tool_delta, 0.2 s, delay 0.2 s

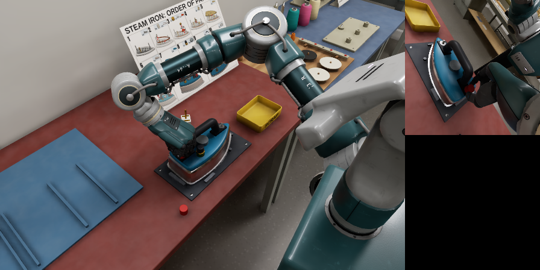R -55 604 513, 0 100 0, 98 0 -19, 7, tips 14 32 124, 15 62 125, 7 45 63, -10 43 56, -22 42 51. Base. Camera 707, 0 72 69, 100 0 0

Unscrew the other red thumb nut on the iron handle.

R500500501500500499504t500497500i500503500m499500500r500500500l500500500 B500500500
